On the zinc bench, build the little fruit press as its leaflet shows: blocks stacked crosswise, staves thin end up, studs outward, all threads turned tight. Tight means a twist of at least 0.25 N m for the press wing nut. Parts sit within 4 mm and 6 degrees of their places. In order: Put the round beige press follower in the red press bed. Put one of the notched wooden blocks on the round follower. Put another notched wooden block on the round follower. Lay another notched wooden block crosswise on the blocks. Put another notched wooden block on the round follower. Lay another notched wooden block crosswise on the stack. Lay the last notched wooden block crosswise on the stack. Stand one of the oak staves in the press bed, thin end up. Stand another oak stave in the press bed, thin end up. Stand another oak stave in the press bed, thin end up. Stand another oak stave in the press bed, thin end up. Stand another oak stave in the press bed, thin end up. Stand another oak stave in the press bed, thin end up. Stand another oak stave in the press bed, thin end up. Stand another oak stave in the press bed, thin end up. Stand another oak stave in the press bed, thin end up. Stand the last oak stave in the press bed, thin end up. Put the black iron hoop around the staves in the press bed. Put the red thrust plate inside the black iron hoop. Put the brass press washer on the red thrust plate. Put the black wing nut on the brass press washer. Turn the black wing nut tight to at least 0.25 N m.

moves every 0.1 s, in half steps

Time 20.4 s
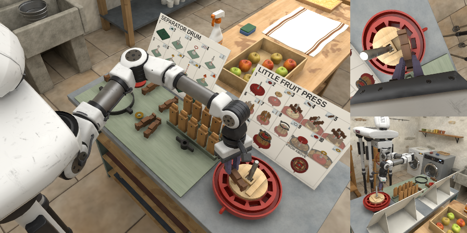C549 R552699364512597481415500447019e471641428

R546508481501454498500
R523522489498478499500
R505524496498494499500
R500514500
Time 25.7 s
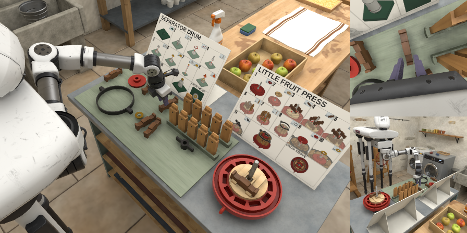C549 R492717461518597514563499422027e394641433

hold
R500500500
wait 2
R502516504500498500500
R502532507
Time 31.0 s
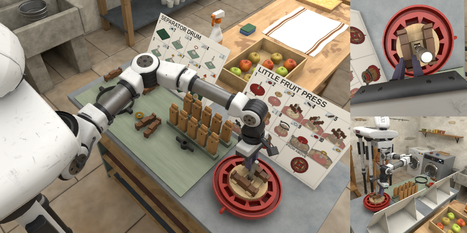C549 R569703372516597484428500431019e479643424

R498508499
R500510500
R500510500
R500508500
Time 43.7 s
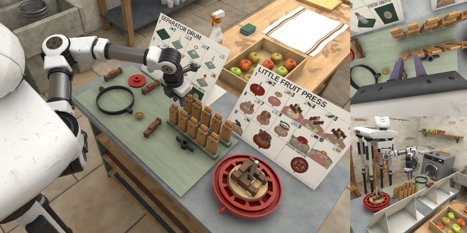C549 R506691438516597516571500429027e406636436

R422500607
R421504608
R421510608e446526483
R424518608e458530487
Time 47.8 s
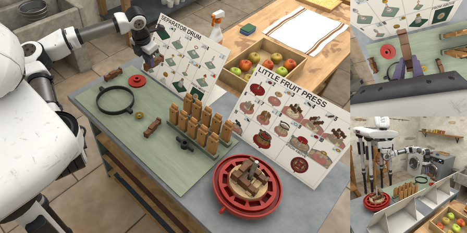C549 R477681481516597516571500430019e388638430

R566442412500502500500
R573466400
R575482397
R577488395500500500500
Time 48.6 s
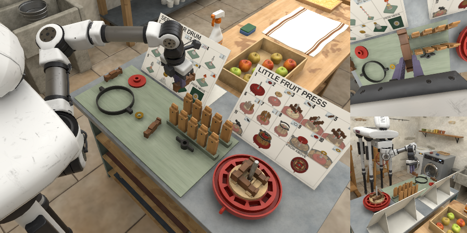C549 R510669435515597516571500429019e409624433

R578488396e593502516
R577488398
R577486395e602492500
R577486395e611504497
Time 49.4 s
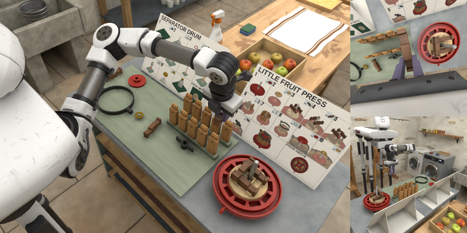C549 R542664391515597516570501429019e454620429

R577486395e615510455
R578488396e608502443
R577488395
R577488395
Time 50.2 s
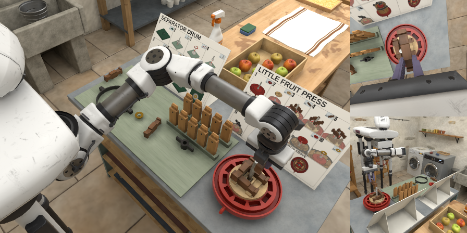C549 R568674355515597516570501429019e491623406

R505622494
R501610498
R500586497
R498560499
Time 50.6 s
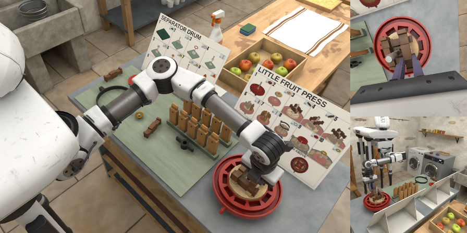C549 R568696354516598516570500428019e494634408

R500534500
R500514500
R500502500
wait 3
R500502500
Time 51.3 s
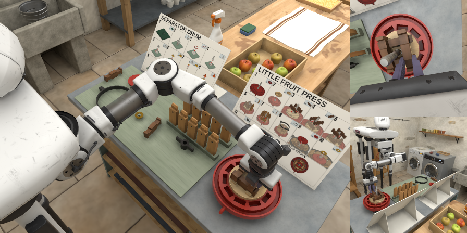C549 R568699354516598516570500428019e494636408

R500504500
R500508500
R500510500
R500510497
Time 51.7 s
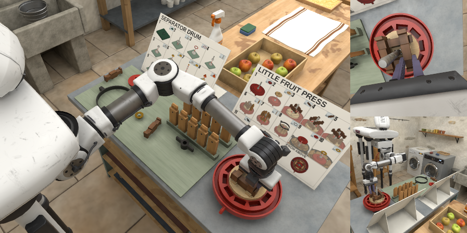C549 R569700354516597516570500428019e494637408

R500508497
R500508500
R499510502
R500508500
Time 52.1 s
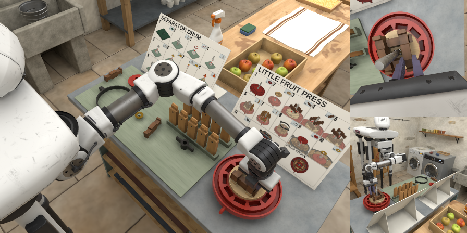C549 R568702354516597516570500428019e494637408

hold
hold
hold
R500500500502500501510
R500500500502500501508
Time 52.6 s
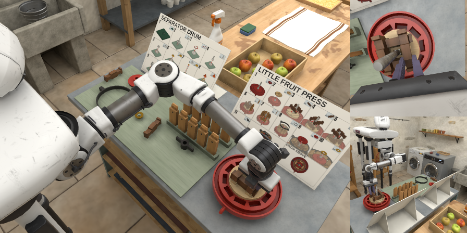C549 R569702354516597516570501429019e495638408

hold
hold
hold
hold
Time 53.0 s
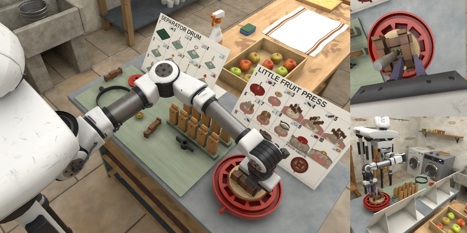C549 R569702354515597516570501428027e495637408

R500490500e498502503
R500472500
R499448502
R499428502
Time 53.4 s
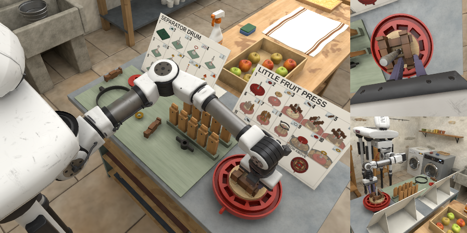C549 R568697354515598516570501428027e494636408

R496408505
R491390509500498500500
R467404525500494500500
R433446550500494500500
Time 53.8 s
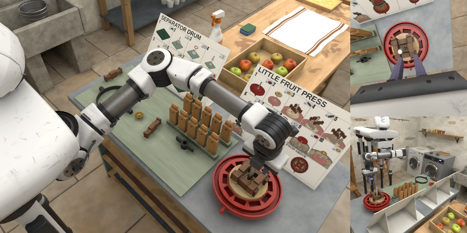C549 R565676357515597516571501430027e490625408

R409486570500494500500
R399506577500494500500e405502576
R396514578500494500500
R396516578499494502500
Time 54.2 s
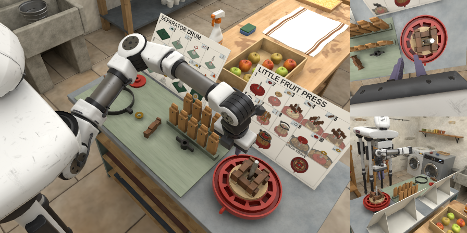C549 R545675372516597517574500433027e470624424

R396516578499492502500
R396514578499492502500
R393514578500494503500e372524543
R393516578500494503500
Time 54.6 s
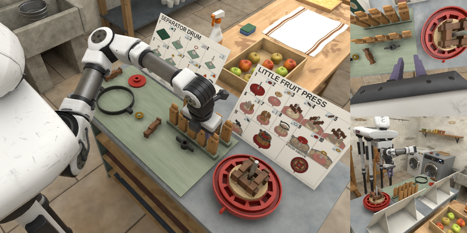C549 R524678389515597517577500436027e444627435

R396516578500494500500
R396514578500494500500
R396516578499494502500
R397518576499492502500e361544487
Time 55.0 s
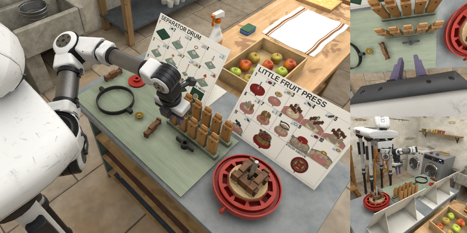C549 R502681405514597518580499440027e414634437

R401528574502492501500e367554479
R407546570502494501500e375554468
R419570560499494502500e394562465
R437594546499494502500e418562467
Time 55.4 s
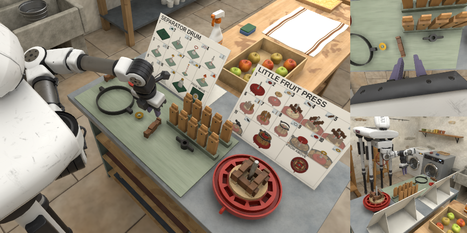C549 R482690420513597518583499444027e388646431

R460608531e443562476
R478608516502496501500
R490590507
R498564506
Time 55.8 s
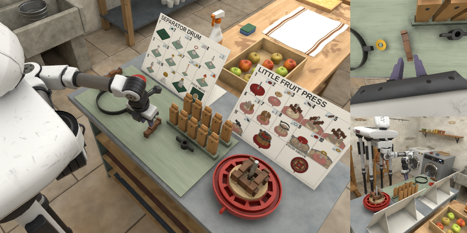C549 R476712425512598519584500446027e380658428

R502536504
R502514501
hold
R500500500
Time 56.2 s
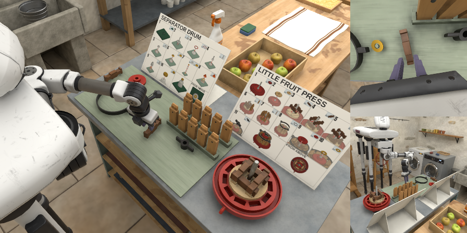C549 R476717425512597519584501446027e380660428

hold
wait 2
R502516504498502499500
R504534505
R504538505
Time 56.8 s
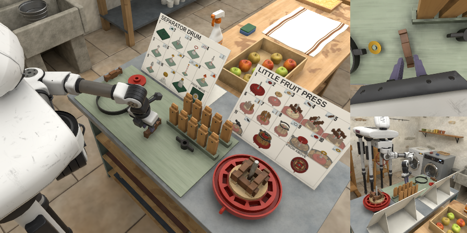C549 R477721426512598518584500446027e380662427

R505530504
R503516502
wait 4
R500500500500500500473
hold
hold
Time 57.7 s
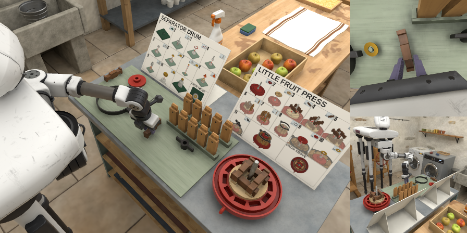C549 R477725427512598518584500445027e380664428

hold
hold
hold
R500490500
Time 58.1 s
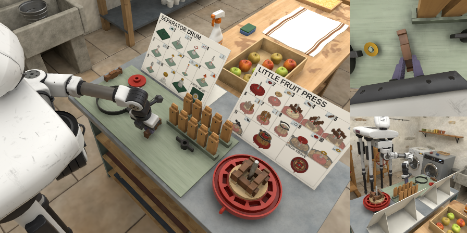C549 R477725427512598518584500445019e380664428

R499468502
R508444493500506500500
R524424478500516500500
R545420459500532500500e546466529
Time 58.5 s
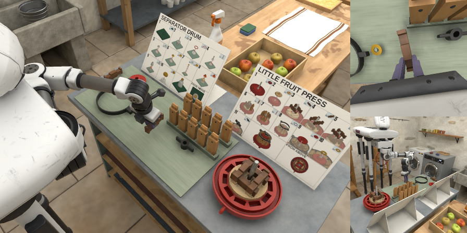C549 R481712424514597517579500439019e382658429

R565426438500550500500
R578438423500560500500
R582450414500564500500
R582460409500564500500
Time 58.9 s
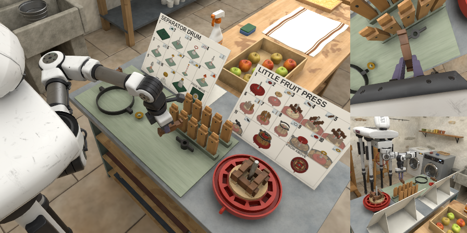C549 R497699407520598510546500411019e400652437

R581464406500564500500
R581468406498564499500
R582472404498564499500e623494511
R586474406498564499500e628496502
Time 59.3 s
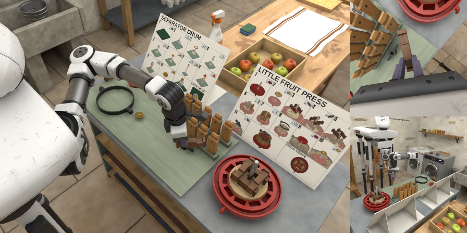C549 R514692386522598500500500400019e426648441

R589476412500564500500e633498491
R595478421500564500500e627498482
R603480429500564497500
R609484439500564497500
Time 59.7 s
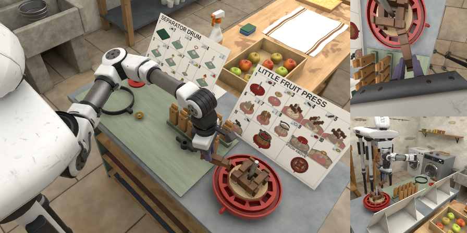C549 R535688370520597489454500411019e454647437

R614490449500560500500
R609502463500548500500
R595516475500532497500
R565528488500516497500
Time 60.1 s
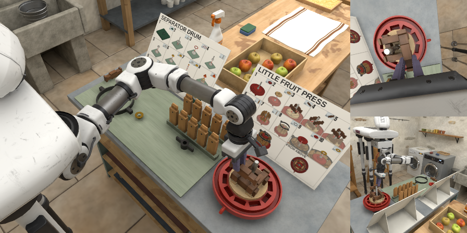C549 R556689362515597484429500430019e475648427

R530534497
R509528501
R500514503
R499504502500500500500
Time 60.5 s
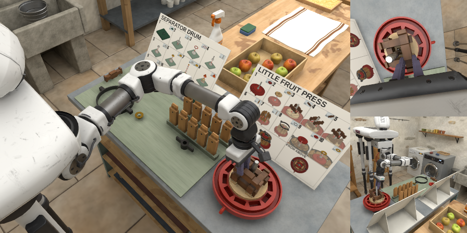C549 R558694362516597483428500431019e478651426

R499500502
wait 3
R500502500
R500506500
R499508502
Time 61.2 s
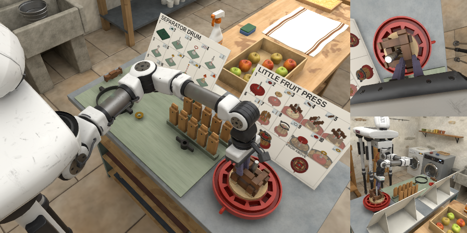C549 R558695362516597484428500431019e477651426

R499508502
R500510500
R501510498
R500510500
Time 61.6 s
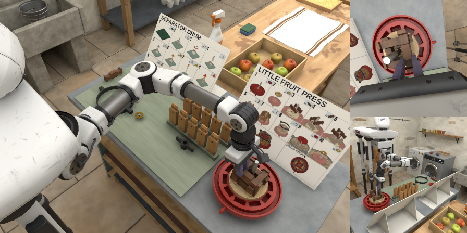C549 R558696362516597484428500431019e477652426

R498508499
R498506499
R500504500
hold
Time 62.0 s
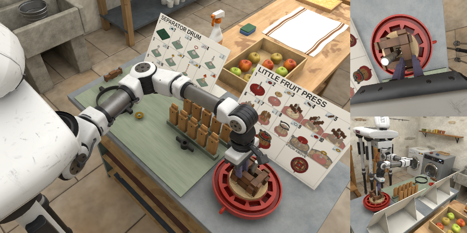C549 R558698362516597484428500431019e477653426

hold
R500500500500500500510
R500500500500500500508
hold
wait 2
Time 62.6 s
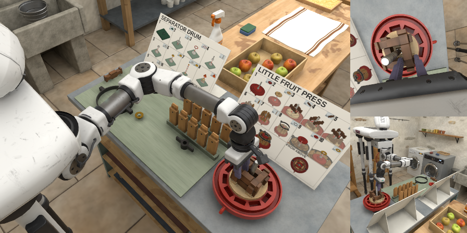C549 R558698362516597484428500431027e477653426

hold
R500496500
R500480500
R498462503
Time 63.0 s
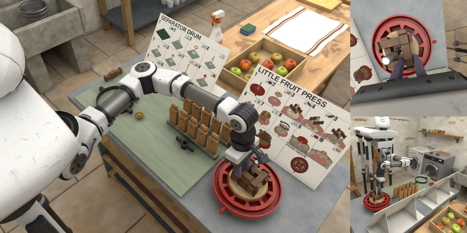C549 R558696362516597483428500431027e477652426

R480456520
R459462542500496500500e457492525
R435480569500490500500
R419494587500482500500
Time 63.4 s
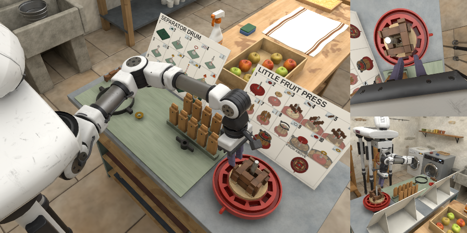C549 R550689370516597484430500428027e468650431

R409502597500474500500
R408506599500470500500
R408510599500468500500
R408512599500466503500
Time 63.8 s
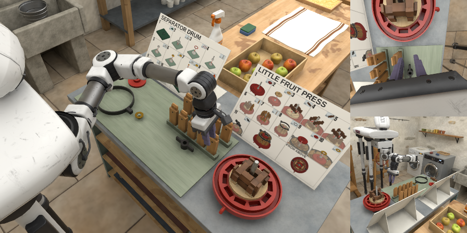C549 R531690391520597488447501415027e441652440

R408512599500464503500e375520508
R409510597500466500500
R409510597500466500500
R408510599500466503500
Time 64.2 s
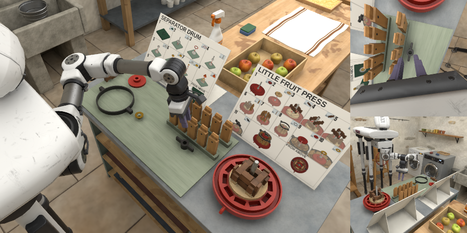C549 R514692410522597492467500406027e414656440

R409512597500466503500
R409512597500466500500
R408512599500466500500
R408510599502466501500e417518461
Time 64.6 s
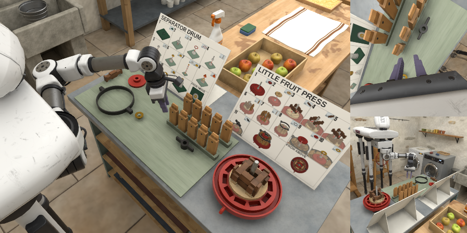C549 R492694433523597498495500400027e391659433

R409510597502466501500e425518460
R411510598500466500500
R408510599499466502500
R408512599500466503500
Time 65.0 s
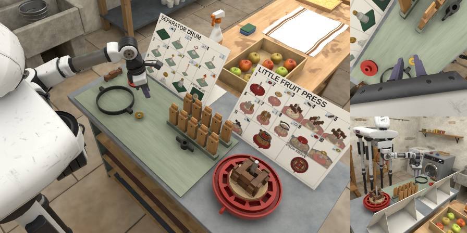C549 R473697454523597504519499402027e376662425

R408512599502466501500
R408512599502468501500
R406512598500466500500
R408512599502466501500
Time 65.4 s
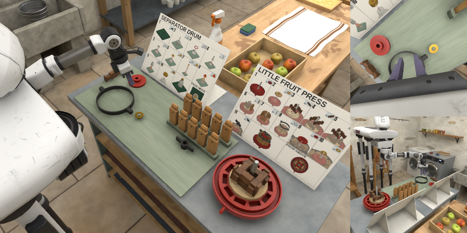C549 R453699475521597509543499410027e369662419

R408514599502466501500
R409518597502466501500e498504499
R409526597502468501500e505510504
R413532592500472500500
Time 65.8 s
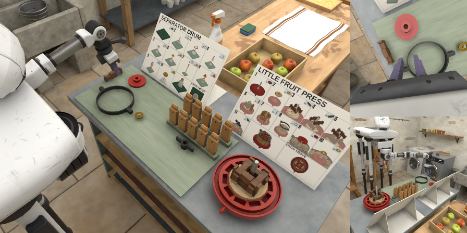C549 R434703496517598514564500423027e368663419

R423546582502480501500
R439556567502488501500
R467556542
R491546519
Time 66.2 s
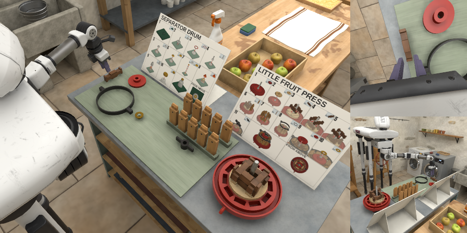C549 R420714510516598515571500430027e371667421

R505526506
hold
hold
hold
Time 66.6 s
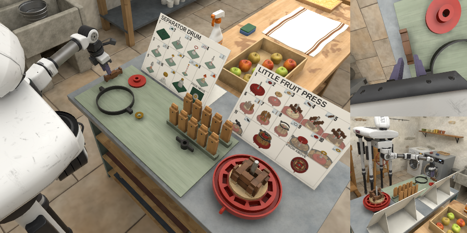C549 R421717511515598516571500430027e372668421

R500500500
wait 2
R503518502
R506534505
R508538506
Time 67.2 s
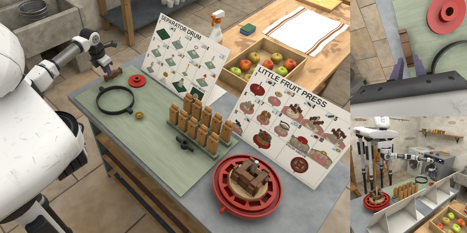C549 R422722512515598516571500430027e372670421

R505530504501498498500
R503516502
R502506501500500500500
R500500500
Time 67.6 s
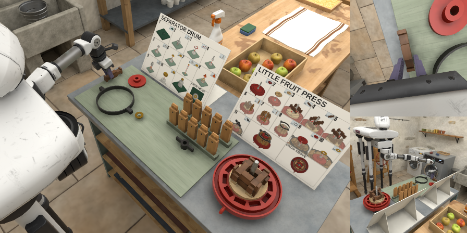C549 R422725512516597516572500430027e373672421

hold
hold
hold
R500500500500500500473
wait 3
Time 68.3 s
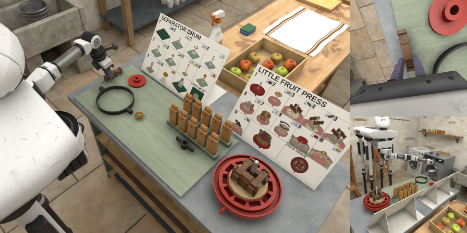C549 R422725512516597516571500430019e373672421

hold
hold
R500496500
R500478500
R503454500
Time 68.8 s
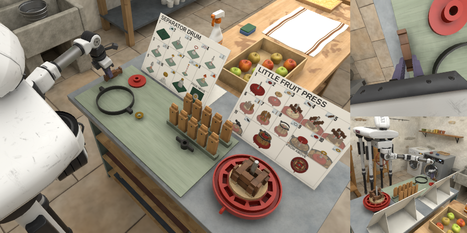C549 R422723512516597516571500430019e373671421

R514424488500504500500
R529406474500508500500
R550408455500514500500
R572422439498520499500
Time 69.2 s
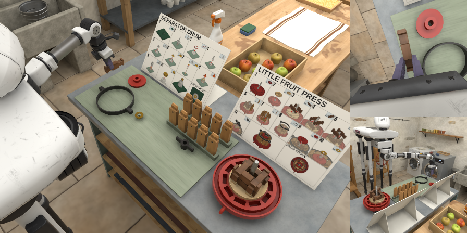C549 R428705507517597516567500426019e371662421

R587440428498526499500e504482505
R597452422500530500500e510490507
R602466418500532500500
R603472419498532499500
